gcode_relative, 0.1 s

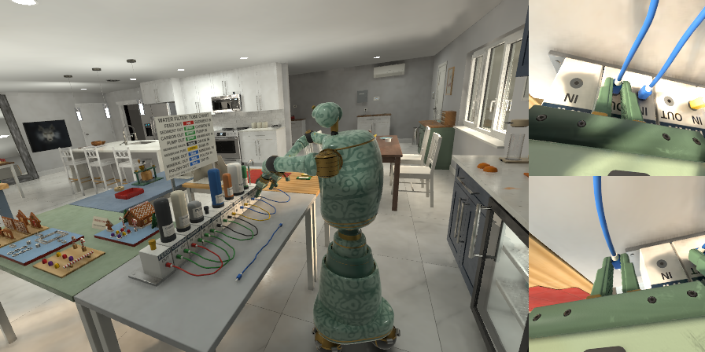R 565 -228 83, 50 0 -87, 0 100 0, 13. L 612 -89 71, 48 1 -88, 0 100 0, 13. Base. Camera -146 1317 654, 43 -86 -27, -90 -42 -8

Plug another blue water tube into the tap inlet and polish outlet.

T1 G91 G1 X0.0 Y0.0 Z0.0 A0.0 B0.0 C0.0 S0.0
T2 G91 G1 X1.6 Y0.6 Z0.0 A0.0 B0.0 C0.0 S0.0
